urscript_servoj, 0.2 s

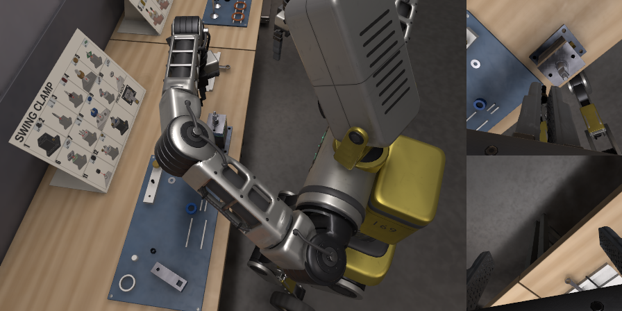R joints 0 103 20 122 -68 100 -130, 308 -360 234, 0 0 -100, 25 97 0, 110. L joints 117 -4 -104 64 -59 88 27, 456 -73 234, 0 0 -100, -61 -79 0, 8. Torso joints 347. Base. Camera 108 393 898, 24 -44 -87, -90 -44 -2
servoj([0.0010, 1.7982, 0.3522, 2.1208, -1.1853, 1.7417, -2.2630]) # right
rq_move(0) # right
servoj([2.0372, -0.0785, -1.8192, 1.1148, -1.0322, 1.5399, 0.4706]) # left
rq_move(236) # left
set_torso([0.347])
set_base([0.000, 0.000, 0.0000])

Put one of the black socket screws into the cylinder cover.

servoj([-0.0025, 1.8012, 0.3529, 2.1210, -1.1847, 1.7373, -2.2625]) # right
servoj([1.9994, -0.1940, -1.8546, 1.0458, -1.0242, 1.4877, 0.6485]) # left
rq_move(255) # left
set_base([0.000, 0.000, 0.0001])
